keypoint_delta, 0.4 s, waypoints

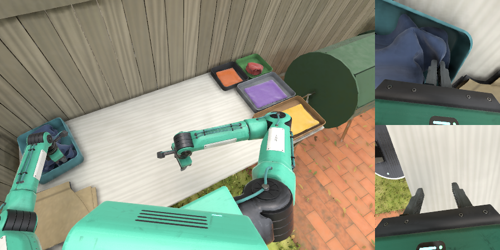R -19 895 355, -9 100 3, -44 -7 90, 60. L -633 1001 408, 0 100 0, 72 0 -69, 4. Base. Camera 1067, 2 85 53, 100 -2 0

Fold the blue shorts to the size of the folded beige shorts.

R500500500 L500500498498501505504500499 B500500500
